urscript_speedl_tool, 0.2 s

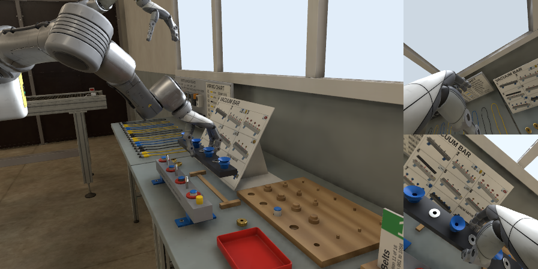R -14 294 954, -1 100 0, 93 1 37, 46, tips 14 20 134, 25 82 135, 7 82 135, -11 83 131. L -158 -91 1338, 0 100 0, -84 0 -54, 104, tips 9 10 133, 25 -112 135, 6 -113 135, -11 -113 131. Camera 415, -1 24 97, 100 5 0

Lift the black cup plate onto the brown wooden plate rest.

speedl(in_tool([0.001, 0.076, 0.067, 0.00, 0.00, 0.00]), a=5) # right
rq_move(179) # right
set_thumb([0.000, 0.000, 0.000]) # right
set_index([0.000, 0.000, 0.000]) # right
set_middle([0.000, 0.000, 0.000]) # right
set_ring([0.000, 0.000, 0.000]) # right
speedl(in_tool([0.000, 0.000, 0.000, 0.00, 0.00, 0.00]), a=5) # left
rq_move(0) # left
set_thumb([0.000, 0.000, 0.000]) # left
set_index([0.000, 0.000, 0.000]) # left
set_middle([0.000, 0.000, 0.000]) # left
set_ring([0.000, 0.000, 0.000]) # left
